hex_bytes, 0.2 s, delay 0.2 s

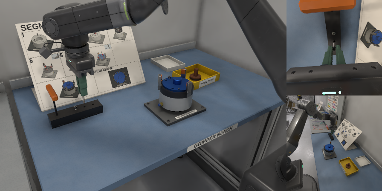R -188 368 646, 0 100 0, -54 0 84, 9. Base. Camera 459, 1 51 86, 100 -1 0

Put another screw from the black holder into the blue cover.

69A6C76F98027FD563FFF800800800
